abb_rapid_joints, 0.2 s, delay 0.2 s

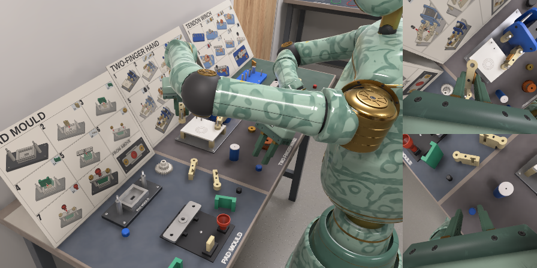R joints 79 9 -96 123 -162 94 27, 324 91 853, 21 38 -90, 87 -49 0, 34. L joints 108 26 -104 81 -105 82 -24, 591 104 940, 12 -16 -98, -82 -58 0, 19. Torso joints 272. Base. Camera 70 906 1539, 40 -71 -58, -87 -49 0
T_ROB_R: MoveAbsJ [78.9,9.0,-95.9,123.0,-161.9,94.3,26.8], vmax, fine, tool0;
T_ROB_R: g_MoveTo 34.3;
T_ROB_L: MoveAbsJ [108.4,25.7,-103.7,81.3,-104.7,82.3,-24.2], vmax, fine, tool0;
T_ROB_L: g_MoveTo 19.2;
Set_torso [271.6];
Set_base [0.0,0.0,0.0];

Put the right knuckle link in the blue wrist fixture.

T_ROB_L: MoveAbsJ [106.7,18.0,-102.9,73.7,-100.8,82.9,-42.7], vmax, fine, tool0;
T_ROB_L: g_MoveTo 0.0;
